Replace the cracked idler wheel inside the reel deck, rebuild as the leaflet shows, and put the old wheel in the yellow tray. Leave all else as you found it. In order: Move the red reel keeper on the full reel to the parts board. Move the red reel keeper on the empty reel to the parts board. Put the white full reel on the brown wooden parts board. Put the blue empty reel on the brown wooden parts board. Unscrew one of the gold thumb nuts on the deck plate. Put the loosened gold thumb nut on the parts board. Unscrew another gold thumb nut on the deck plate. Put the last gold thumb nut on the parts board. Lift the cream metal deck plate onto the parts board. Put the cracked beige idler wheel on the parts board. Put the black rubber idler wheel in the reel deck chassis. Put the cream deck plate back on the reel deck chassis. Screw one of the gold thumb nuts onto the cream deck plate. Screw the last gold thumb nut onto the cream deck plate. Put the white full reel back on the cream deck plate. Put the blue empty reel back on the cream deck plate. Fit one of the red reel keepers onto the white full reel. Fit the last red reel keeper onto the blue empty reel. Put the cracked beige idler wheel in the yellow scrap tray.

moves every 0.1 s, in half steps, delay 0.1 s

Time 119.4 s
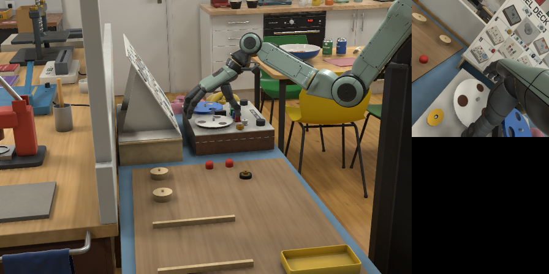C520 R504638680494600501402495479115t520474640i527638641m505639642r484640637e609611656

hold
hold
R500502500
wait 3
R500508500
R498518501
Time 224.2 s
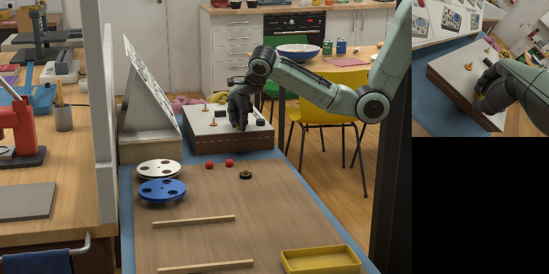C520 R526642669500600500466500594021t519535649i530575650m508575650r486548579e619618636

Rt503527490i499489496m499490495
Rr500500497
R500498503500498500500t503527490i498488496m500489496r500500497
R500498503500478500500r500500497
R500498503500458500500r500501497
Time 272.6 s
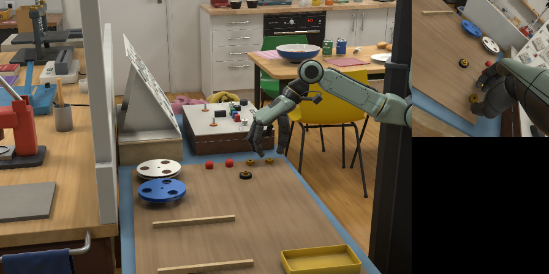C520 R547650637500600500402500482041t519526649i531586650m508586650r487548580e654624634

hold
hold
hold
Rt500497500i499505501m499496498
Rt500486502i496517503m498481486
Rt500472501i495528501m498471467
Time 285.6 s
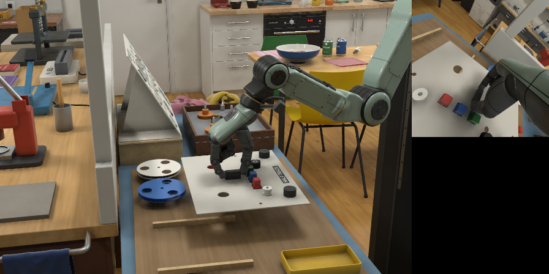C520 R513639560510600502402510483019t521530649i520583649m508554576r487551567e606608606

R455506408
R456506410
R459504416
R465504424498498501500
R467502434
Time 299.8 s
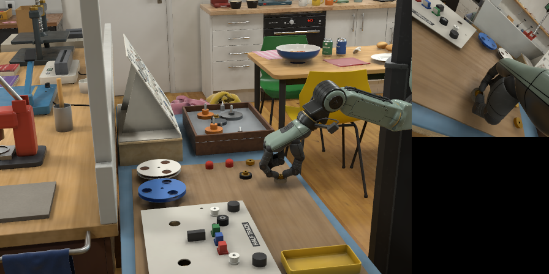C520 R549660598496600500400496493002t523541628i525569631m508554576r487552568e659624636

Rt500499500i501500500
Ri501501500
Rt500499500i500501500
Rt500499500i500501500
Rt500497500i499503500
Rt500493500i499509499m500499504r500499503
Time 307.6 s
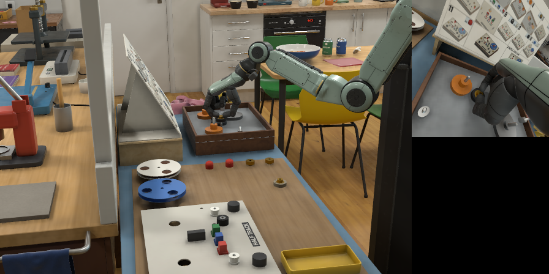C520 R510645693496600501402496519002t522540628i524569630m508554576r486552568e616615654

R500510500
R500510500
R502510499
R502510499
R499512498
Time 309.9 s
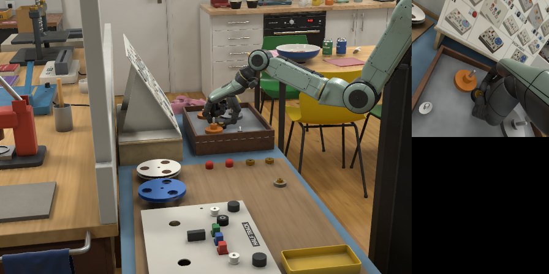C520 R510651693496600501402496519012t522534629i523576631m508553578r486551570e618615653

Rt500502500m500500507r500499507
Rm500500506r500500505
Rr500500503
hold
hold
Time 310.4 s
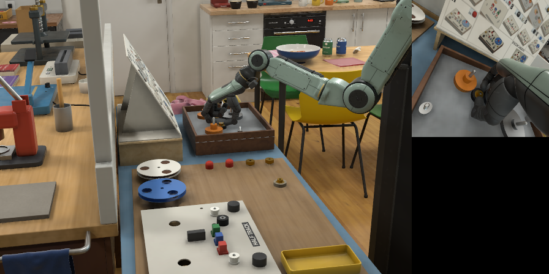C520 R510651693496600501402496519011t522535629i523578631m508552589r487549579e618615653

R500476500t500496500i499504500
R500454500r500500501
R500448500i500503500
R500456500
R500474500
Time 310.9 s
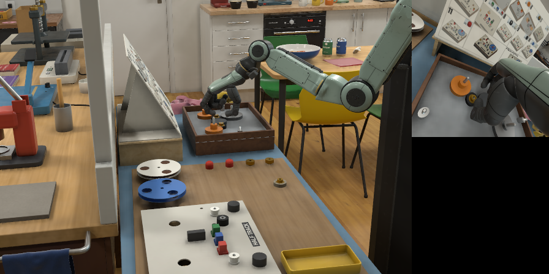C520 R510641693495600501402495519017t522531629i523582631m508552589r487549580e615614654

hold
hold
hold
Rt501497504i499504506
Rt501486515i497517516
Rt502472520i497533518
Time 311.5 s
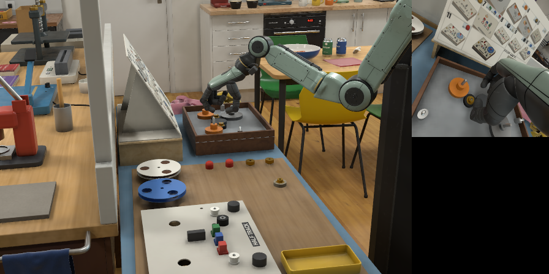C520 R510640693496600501402496519026t523526635i521589640m508552589r487549580e615614654

Rt498465513i498532510
Rt497473503i500522500
Rt496486499
Rt498493499
Ri500504499
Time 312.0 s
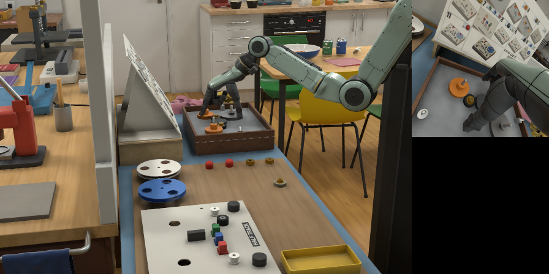C520 R510640693496600501402496519079t519488648i520620650m508552589r487549580e615614654

hold
R499488496t500507501i500498500
R500464490t500511501i500492501
R500454470t500512501i500490501
R500466434499496498500t500511500i500495499
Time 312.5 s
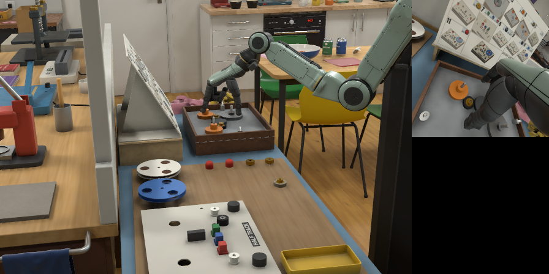C520 R510634690495600501402495519064t520498649i520610652m508552589r487549580e614614654

R501484406500494497500t500510500
R500494397500494497500t500511500
R500498397499494498500t500511500i500497499
R500500397499492498500t500511500i500493500
R500502397499492498500t500510500i500490500
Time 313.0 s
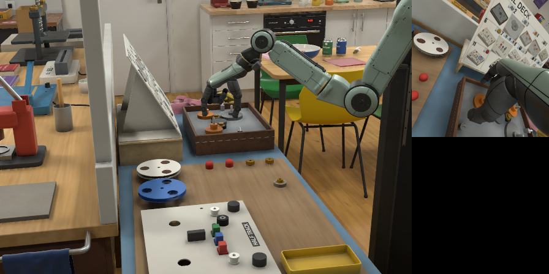C520 R511632663497600501401497513045t520515649i520606650m508552589r487549580e616616644

R500504397499494498500t500508500i500490500
R500504397499494498500t500501500i500490500
R501508396499494496500t500501500i500490500
R500510397500494497500t500502500i500496500
R495510398499494498500t500500499i500498500
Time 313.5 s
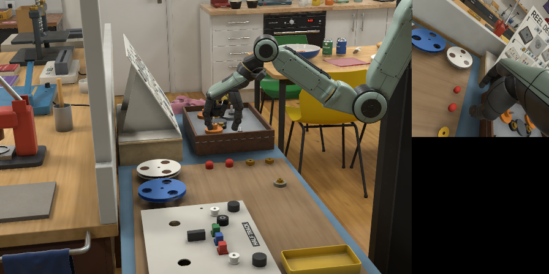C520 R511634634499600501400499508031t520521649i520591650m508552589r487549580e617617634

R491510399499494498500t500506499i500493499m500500499r500500499
R485510398499492498500t500501500i500498499m500500501r500499500
R484510397499492498500t500504500i500494499m499500500r500500499
R484508399499492498500t500499500i500502500m499500501r500500501
R482508401497494500500t500499500r500501500
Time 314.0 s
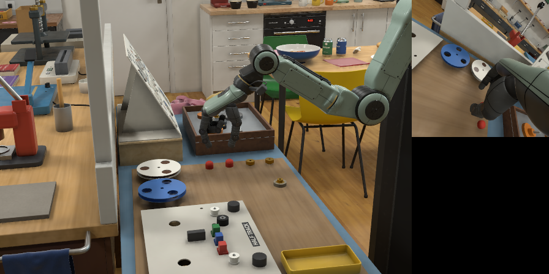C520 R507637605501600501400501501025t520525648i520586649m508552589r487548579e613615625

R482510401497494500500r500500501
R482510398499494498500
R481508399500494500500i499501500
R482510401500492500500
R484510399499492498500r500500499
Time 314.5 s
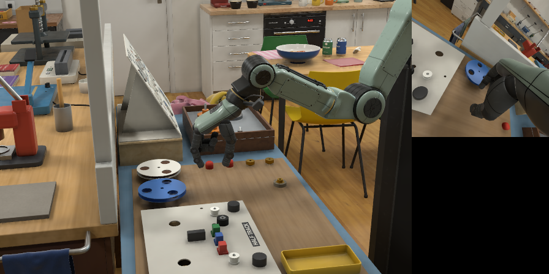C520 R502640577503600501400503495028t519523648i520589650m507552590r487548580e606610614

R482508398497494500500
R482508398497494500500
R481510399499494498500
R482510401500494500500
R482508401498494501500
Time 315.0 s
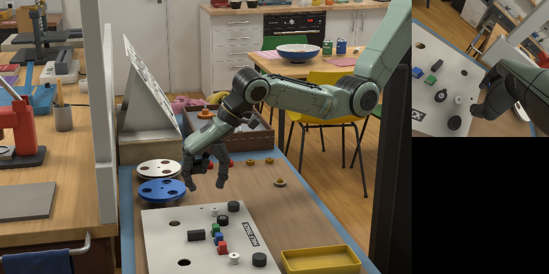C520 R498642548505600502401505489028t520523648i520589650m507552590r487548579e597599599

R482508403497494500500
R484508409497494500500
R486506423498494501500
R486504433498496501500
R486506443498498501500
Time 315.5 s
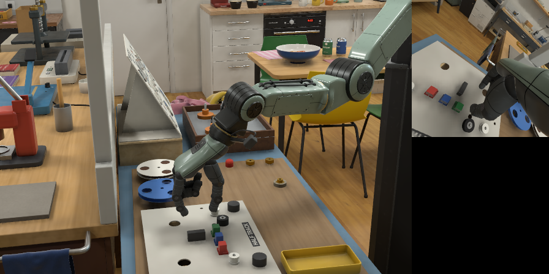C520 R494645525506600501401506484028t520523648i520589650m507552590r487548579e588583585

R490512454498498501500
R493516468498498501500
R495512484
R496504495
hold
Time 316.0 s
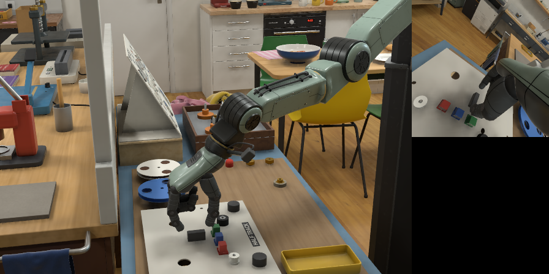C520 R492648517506600501402506483028t520523648i520589650m507552590r487548579e584571578

hold
R501510502
R502522503
R501524502
R500520500
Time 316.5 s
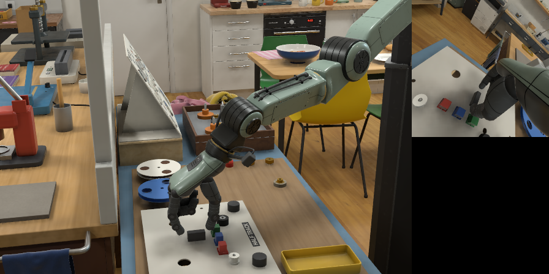C520 R493651517506600501402506483028t520523648i520589650m507552590r487548579e584570578

R498512501
R500508503t500501500i500499500
Rt500504500i500496500
R502504503
R502502503t500499500i500496500
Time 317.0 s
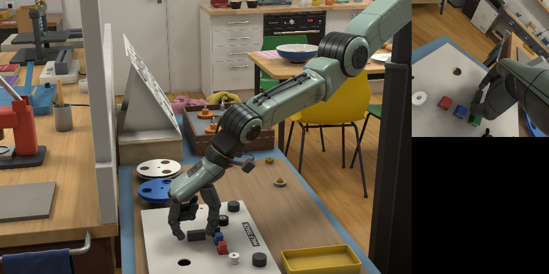C520 R493654518505600501402506483025t520525648i520587650m507552589r487548579e583569578

Ri500496500
R501500502i500496500
R501502502i500496500
Ri500496500
Rt499500500i500499500
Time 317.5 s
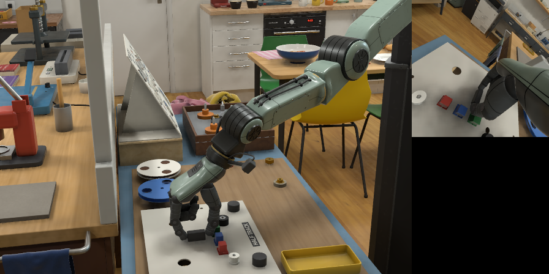C520 R493654518505600501402505483023t520525648i520583650m507552589r487548579e583570578

Rt500513498i502487497m500501498r500500498
Rt501526494i504475492m501500496r500500496
Rt502529492i504471490
Rt501521495i503478493m500500496r500500496
Rt501512498i502486497r500500498
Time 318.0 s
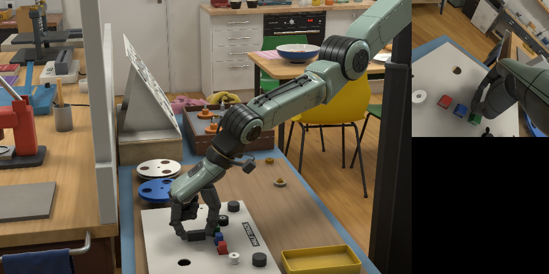C520 R493654518505600501402505483019t520528648i520581650m508552585r487548575e584571578

R500500500t500504499i501495499m500500501r500500501
R502498499t501500500i501500500
Rt500499500i500501500r500500502
Rm500500501
hold
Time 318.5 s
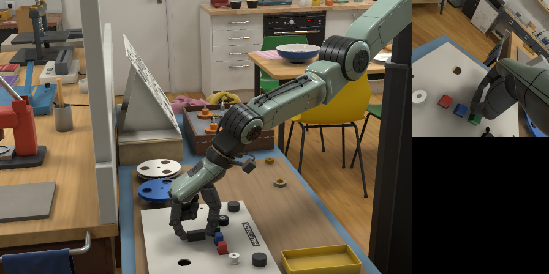C520 R493654518505600501402506483023t520526648i520584650m508552586r487548576e584571578

hold
R500500500t500505499i500495499m500500503r500500503
R500502500t500512498i501489498m500500499r500501500
Rt501517497i502484496m500500496r500500497
Rm500500496
R500502500i502484496m500500496r500500497
Rm500500496r500500497
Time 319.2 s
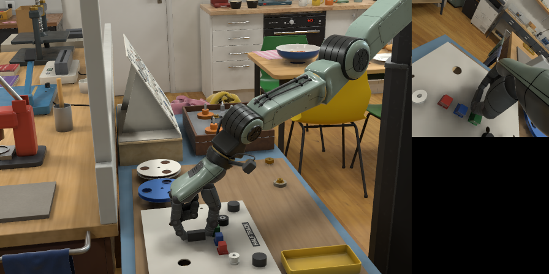C520 R493654518505600501402505483019t520529648i520582650m508552583r487549574e583570578

Rt501517496i503483496r500501497
Rt501521495i503479495m500500496r500501497
Rt502524494i504476493r500501497
Rt502528492i504473491m500501497r500501497
Rt503533489i506468488
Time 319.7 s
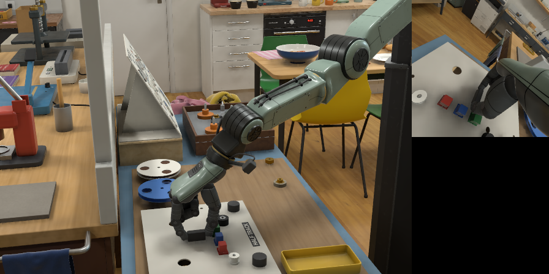C520 R493654518505600501402505483019t520529648i520582650m508552577r487550569e583570578

Rt503535489i506467488m500502499r500501498
R500502500m500501499r500501499
hold
hold
R499484498
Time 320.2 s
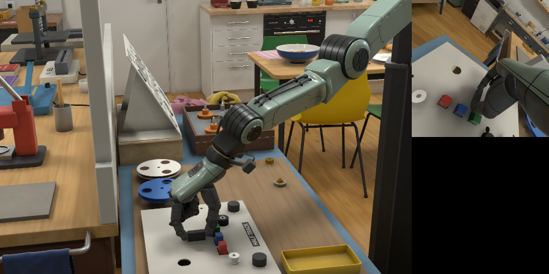C520 R493654518505600501402505483019t521529648i522582650m508554576r487551567e583570578

R500466500
R504460512
R512464526
R517468535
R515470533t505534488
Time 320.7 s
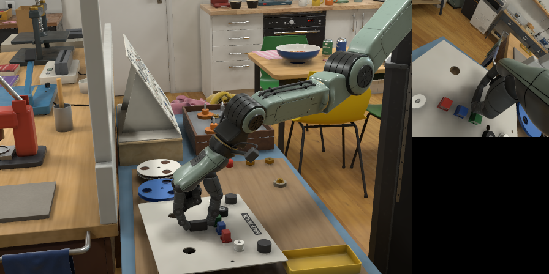C520 R495647523505600501402505483019t519529649i523582650m508554576r487551567e590584584

R518476544500500497500
R525480556
R530480563
R535478572
R539478584
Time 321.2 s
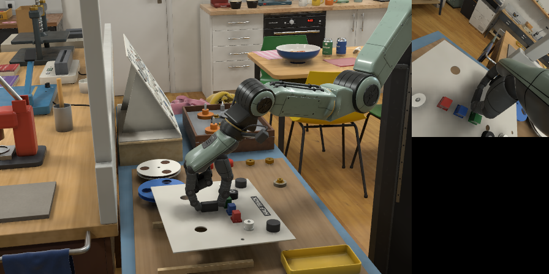C520 R502643538505600500402505483019t520529649i523582650m508554576r487551567e599599596

R542478591
R541478597502500496500
R544476597t506534488
R545476599
R545476599
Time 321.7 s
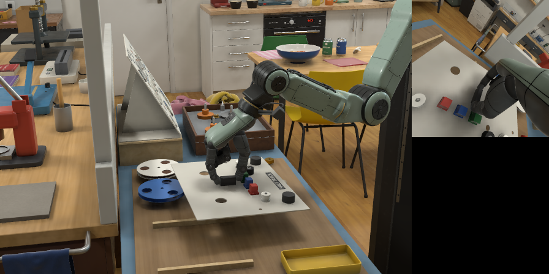C520 R515638564505600500402505483019t521529649i523582650m508554576r487551567e611612611

R545476599
R545478599
R542478601
R533478603501500494500
R522476604
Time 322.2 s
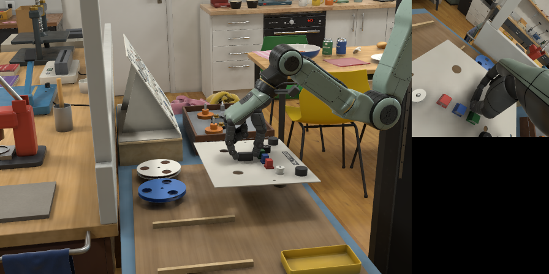C520 R526633592506600500402506483019t522529649i523582650m508554576r487551567e622619624

R507478608
R491480610
R484484611
R480488609
R480490609503502498500
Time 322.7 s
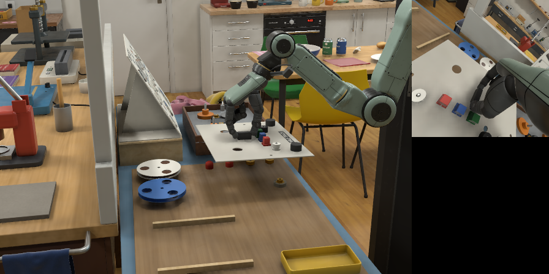C520 R524630622507600500402507482019t522529649i522582650m508554576r487551567e621619633

R482492609
R484494608
R484494608
R482494609500500497500
R481494607
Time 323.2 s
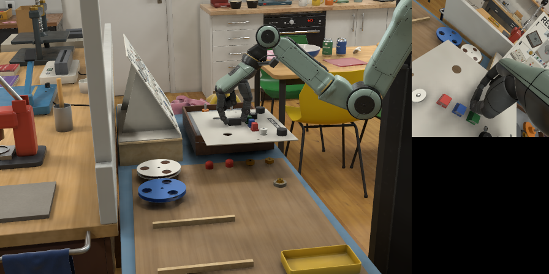C520 R519630653508600501402508483019t522529649i522582650m508554576r487551567e614615644

R483494606
R484494605
R484492608
R484492608
R483494606
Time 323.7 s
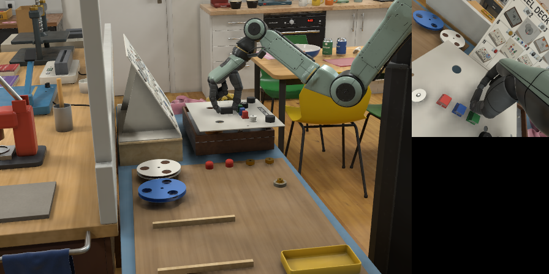C520 R514630680508600500402508483019t522529649i522582650m508554576r487551567e608611655

R483494603503500498500
R487496588
R491502564
R496508538
R498506514
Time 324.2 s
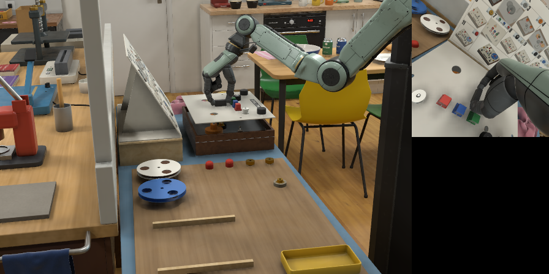C520 R510632704509600501402509483019t522529649i522582650m508554576r487551567e601602669

R499502498
hold
hold
hold
hold
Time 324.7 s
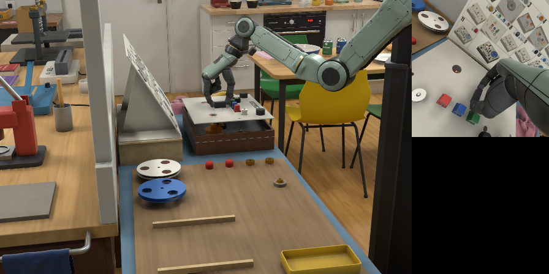C520 R510633704509600502402509483019t522529649i522582650m508554576r487551567e601602669

hold
hold
R503492498
hold
R502494499500500497500
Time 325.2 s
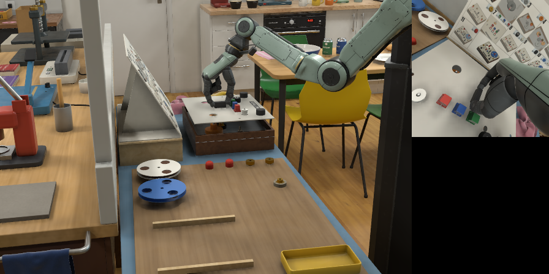C520 R510633704509600502402509483019t522529649i522582650m508554576r487551567e601602669

R502494499
hold
R503494500
R502500503
R501506504
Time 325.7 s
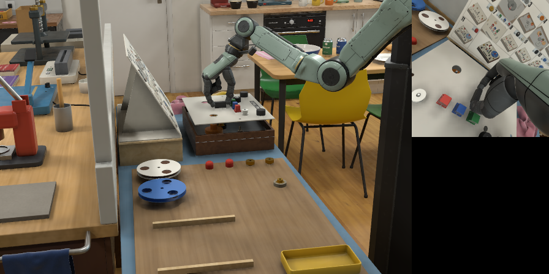C520 R510633704509600502402510483019t522529649i522582650m508554576r487551567e601602669

R501510502
R501508502
R502502499
R502496499
hold
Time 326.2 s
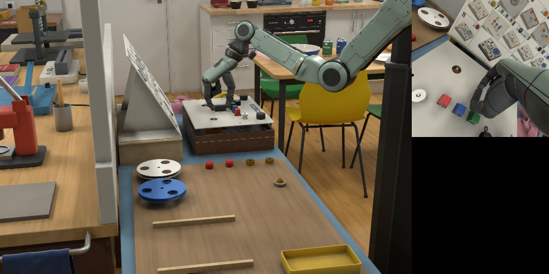C520 R510636705509600502402510483019t522529649i522582650m508554576r487551567e602603669

hold
R502496499
R502498499
R502502499
R502504499500500500500
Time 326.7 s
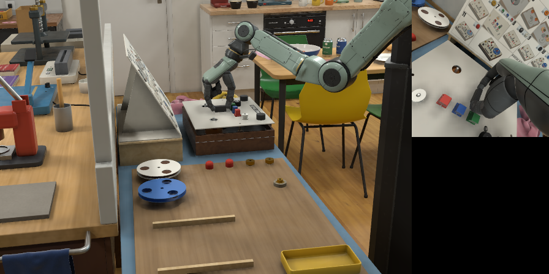C520 R510637705509600502402510483019t522529649i522582650m508554576r487551567e602603669

R502504499
R502504499
R502504499
R502504499
R500504500
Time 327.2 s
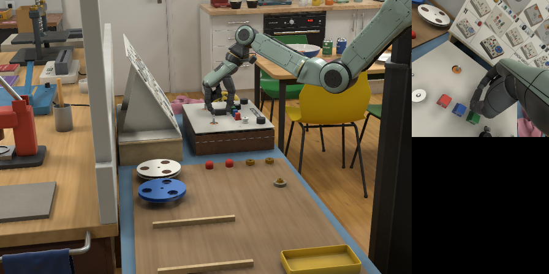C520 R510640705509600502402509483019t522529649i522582650m508554576r487551567e603603668

R500502500
R502498499
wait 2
R500496497
R501500494500500500500t502527492i502475492
Rt500509498i500491498
